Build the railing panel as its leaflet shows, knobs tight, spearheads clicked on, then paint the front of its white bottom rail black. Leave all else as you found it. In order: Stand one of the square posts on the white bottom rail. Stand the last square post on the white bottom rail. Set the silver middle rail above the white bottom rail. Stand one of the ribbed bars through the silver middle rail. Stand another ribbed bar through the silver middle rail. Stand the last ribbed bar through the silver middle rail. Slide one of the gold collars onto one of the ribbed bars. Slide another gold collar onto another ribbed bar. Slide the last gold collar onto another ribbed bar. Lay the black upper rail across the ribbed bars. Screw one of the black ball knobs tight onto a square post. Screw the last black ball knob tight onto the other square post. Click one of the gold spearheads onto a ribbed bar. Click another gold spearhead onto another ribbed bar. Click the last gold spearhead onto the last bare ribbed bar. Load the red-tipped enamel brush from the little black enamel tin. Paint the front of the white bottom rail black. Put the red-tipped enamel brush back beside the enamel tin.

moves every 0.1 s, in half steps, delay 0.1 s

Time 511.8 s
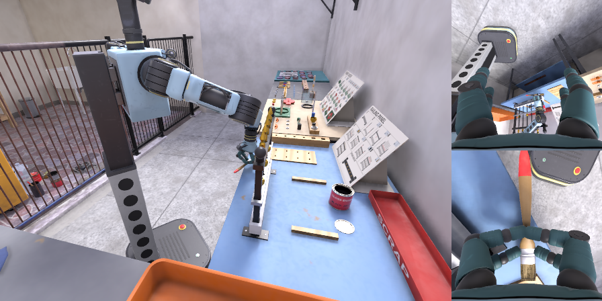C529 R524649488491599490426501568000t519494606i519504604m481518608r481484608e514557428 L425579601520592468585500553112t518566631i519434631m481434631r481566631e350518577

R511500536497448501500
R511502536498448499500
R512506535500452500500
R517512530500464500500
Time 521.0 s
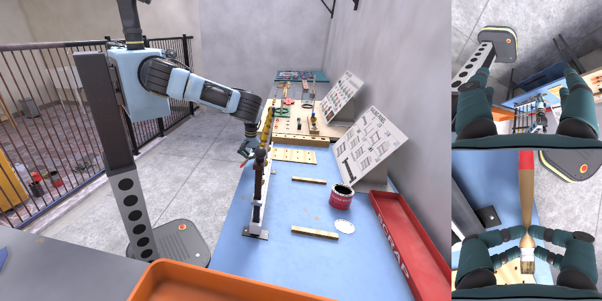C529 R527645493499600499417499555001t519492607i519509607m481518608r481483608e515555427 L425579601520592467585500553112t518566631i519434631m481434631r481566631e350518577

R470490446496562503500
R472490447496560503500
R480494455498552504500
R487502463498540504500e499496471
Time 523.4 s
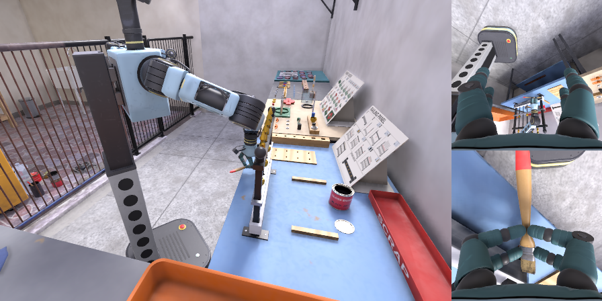C529 R525646475497600498455500589001t519491608i519508607m481517606r481486607e515554410 L425579602520592467585500553112t518566631i519434631m481434631r481566631e351518577

R498500486
R493500492i500488490m500485490
R485500495
R477500498
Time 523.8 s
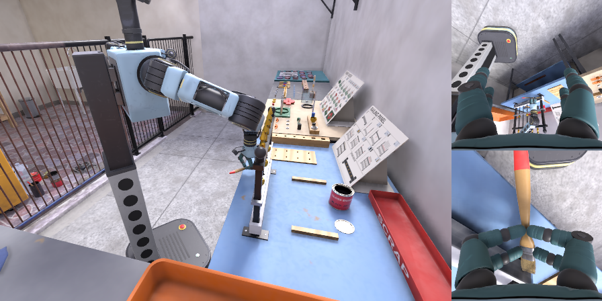C529 R524646473498600498455500589000t519491608i519507606m481516605r481486607e515554408 L425579601520592467585500553112t518566631i519434631m481434631r481566631e351518577

R474500499i500489492m500486492
R479500499
R488500501t500510490i500490493r500516484
R499506511
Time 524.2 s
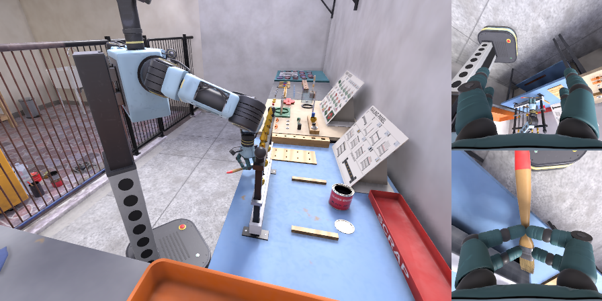C529 R521647473497600498456500590000t519491608i519507605m481514605r481485608e514554408 L425579601520592467585500553112t518566631i519434631m481434631r481566631e351518577

R507512523
R511516532t500511490i500490495m500488494
R512516535
R509510527
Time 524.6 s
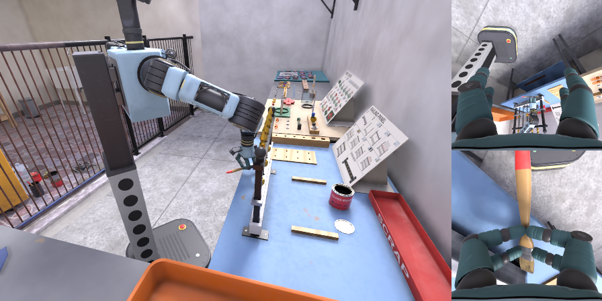C529 R521648476497600498456500590000t519491608i519507606m481514605r481485608e514556411 L425579601520592468585500553112t518566631i519434631m481434631r481566631e351518577

R507504514
R511500501
R516500494
R521500492
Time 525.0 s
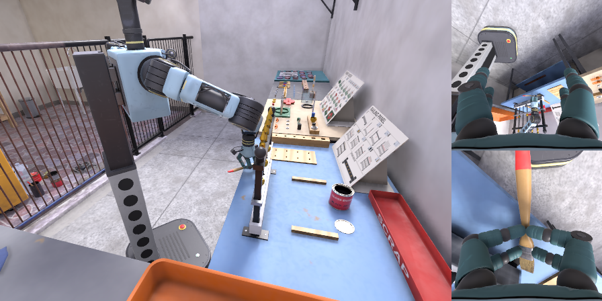C529 R523650479497600498456501590000t519491608i519507606m481515606r481485608e514557414 L425579602520592467585500553112t518566631i519434631m481434631r481566631e350518577

R519500493
R513500495
Rt500511489r500517483
hold
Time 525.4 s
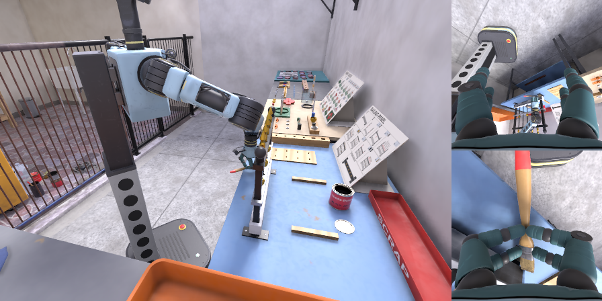C529 R525650479497600498455500589000t519491609i519507607m481515606r481485608e514557414 L425579601520592468585500553112t518566631i519434631m481434631r481566631e350518577

hold
hold
R504498495
R502498487t500511488
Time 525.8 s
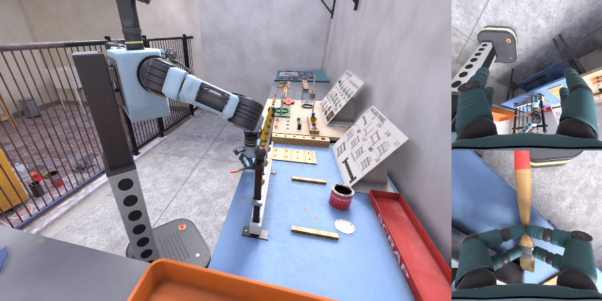C529 R525650479497600498455500589000t519491609i519507607m481516607r481485608e514557414 L425579601520592468585500553112t518566631i519434631m481434631r481566631e351518577

R499498479
R496500471
R495500464
R493500459e499490471
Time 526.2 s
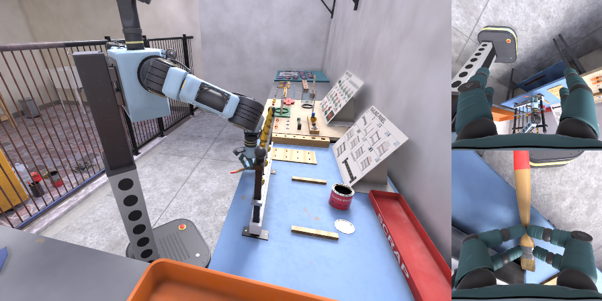C529 R525649477497600498455500589000t519491608i519507607m481516607r481486608e514556412 L425579602520592467585500553112t518566631i519434631m481434631r481566631e351518577

R491500454e498486463
R487500438e495482451
R483500421
R480500408
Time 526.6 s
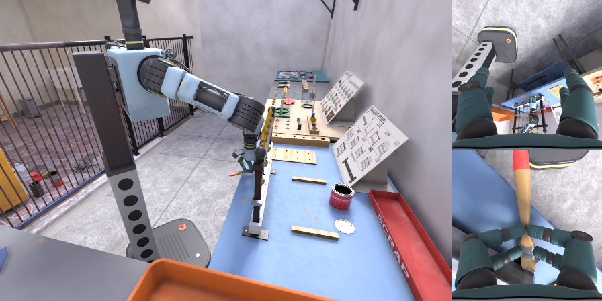C529 R523650471497600499455500589000t519491608i519508607m481516608r481486608e514555407 L425579602520592467585500553112t518566631i519434631m481434631r481566631e351518577

R477500400
R474500397
R474500397
R474500397t500512487m500485490r500516483
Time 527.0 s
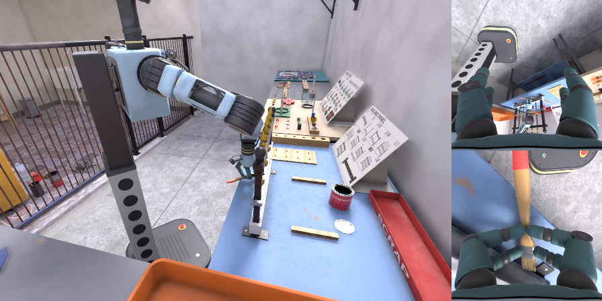C529 R520649457498600499454500589000t519491608i519508608m481517608r481486608e511551395 L425579601520592467585500553112t518566631i519434631m481434631r481566631e351517577

R474500397
R473500394500502500500
R473500394
R474500397
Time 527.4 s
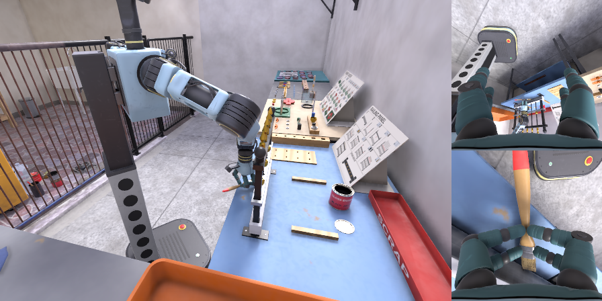C529 R516649442498600499455500589001t519491608i519508608m481517608r481486608e506547383 L425579602520592467585500553112t518566631i519434631m481434631r481566631e351518577

R474500397
R474500397
R472500396
R472500396
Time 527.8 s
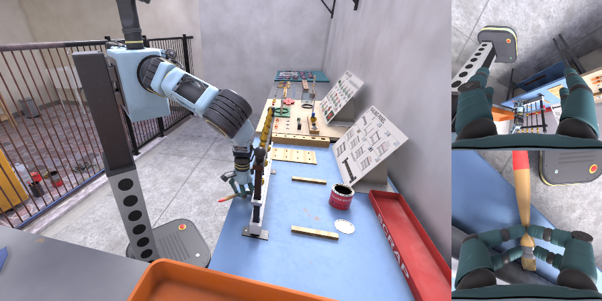C529 R511649427498600499454500589001t519491608i519508608m481517608r481486608e499542373 L425579601520592467585500553112t518566631i519434631m481434631r481566631e351518577

R474500397
R472500396
R474500397
R473500398
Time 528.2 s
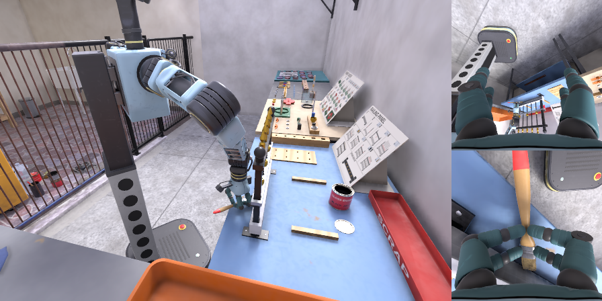C529 R508649413498600499455500589001t519491608i519508608m481517608r481486608e491536366 L425579601520592467585500553112t518566631i519434631m481434631r481566631e351518577

R475500404
R478498412
R480496422e464474478
R483496430e468476484
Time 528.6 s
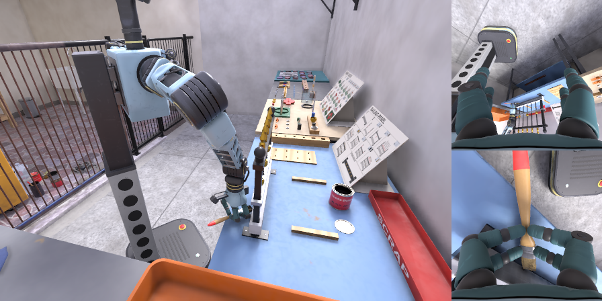C529 R503649397497600499454500589001t519491608i519508608m481517608r481486608e485530361 L425579601520592467585500553112t518566631i519434631m481434631r481566631e351518577

R484498432e469480485
R483498434
R483500434
R483500434
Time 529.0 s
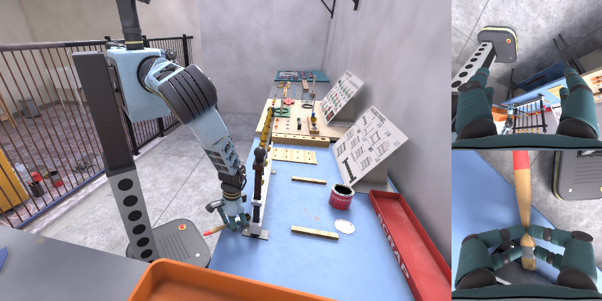C529 R500649387497600499455500589001t519491608i519508608m481517608r481486608e480527359 L425579601520592468585500553112t518566631i519434631m481434631r481566631e351518577

R484500437
R486500442
R488498452
R493498468
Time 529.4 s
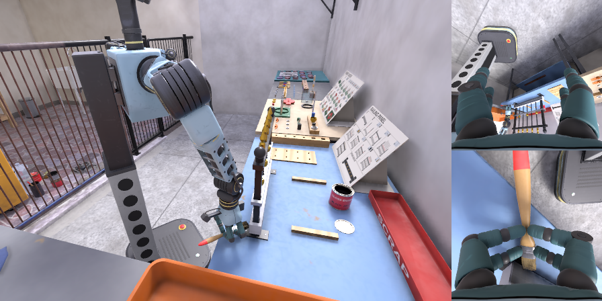C529 R498649378497600499455500589001t519491608i519508608m481517608r481486608e477524358 L425579601520592468585500553112t518566631i519434631m481434631r481566631e351518577

R494498480
R489500490
R482500496
R476500500
